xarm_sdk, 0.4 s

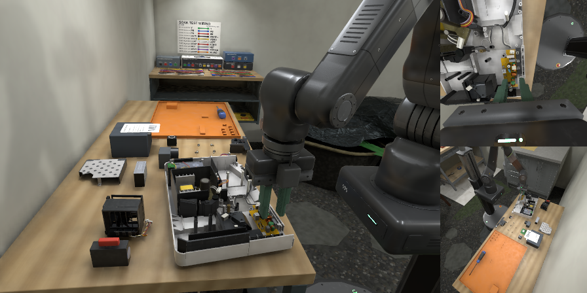R 428 117 66, 0 0 -100, -98 -19 0, 24. Camera 566 523 379, -7 -91 -41, -100 6 5
arm.set_servo_cartesian([428.2, 116.7, 65.6, 179.9, 0.2, -78.9])
arm.set_gripper_position(186)

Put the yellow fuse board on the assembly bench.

arm.set_servo_cartesian([427.4, 114.9, 60.6, 179.9, 0.2, -78.9])
